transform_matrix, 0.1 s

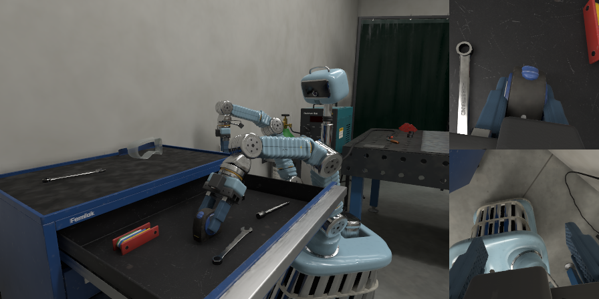R 425 -202 914, 0 0 -100, 0 -100 0, 94. L 583 559 891, 52 42 -74, 63 -78 1, 36. Camera 624 1164 1190, -14 -97 -19, -99 15 -2
right matrix: 1.000 0.000 -0.002 0.425 0.000 -1.000 -0.001 -0.202 -0.002 0.001 -1.000 0.914; gripper: 0.094
left matrix: 0.573 0.631 0.523 0.583 0.474 -0.776 0.417 0.559 0.669 0.009 -0.743 0.891; gripper: 0.036

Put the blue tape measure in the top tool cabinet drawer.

right matrix: 1.000 0.000 -0.001 0.424 0.000 -1.000 0.000 -0.202 -0.001 0.000 -1.000 0.914
left matrix: 0.574 0.631 0.522 0.582 0.474 -0.776 0.416 0.558 0.667 0.009 -0.745 0.889; gripper: 0.000
